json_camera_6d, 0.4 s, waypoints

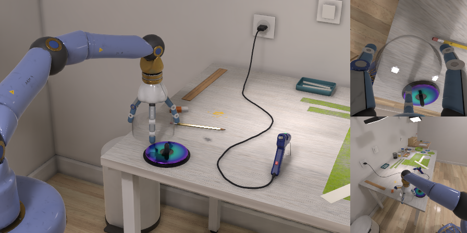R -66 26 1765, 0 88 47, 86 24 -45, 142, tips 0 -82 147, 69 40 148, -69 40 148. Camera 1614, 0 -89 -46
{"arm": {"position": [-0.066, 0.026, 1.765], "rotation": [0.506, -0.408, 0.760, 0.863, 0.237, -0.447], "gripper": 0.142, "thumb": [0.000, -0.082, 0.147], "index": [0.069, 0.040, 0.148], "middle": [-0.069, 0.040, 0.148]}}

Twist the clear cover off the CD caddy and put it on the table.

{"arm": {"position": [-0.066, -0.002, 1.749], "rotation": [0.519, -0.405, 0.753, 0.855, 0.244, -0.458], "gripper": 0.142, "thumb": [0.000, -0.082, 0.146], "index": [0.071, 0.041, 0.147], "middle": [-0.071, 0.041, 0.147]}}
